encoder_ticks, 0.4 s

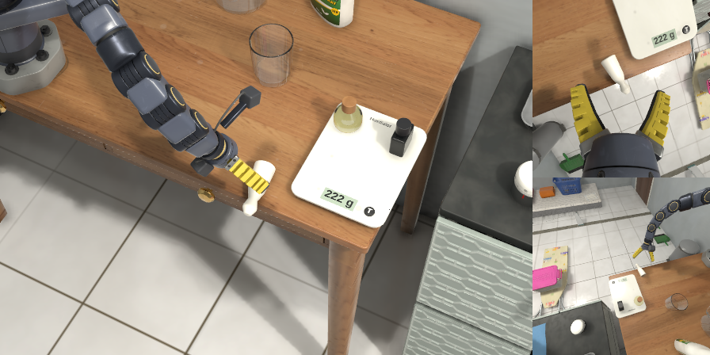R joints -61 22 28 11 9 21 75, 437 312 115, -11 46 -88, 95 31 4, 75. Camera 1203 147 1288, -52 14 -84, 30 95 -3
1356,2296,2367,2172,2147,2291,2903,75

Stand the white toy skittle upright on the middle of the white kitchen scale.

1402,2354,2313,2103,2251,2379,2768,75
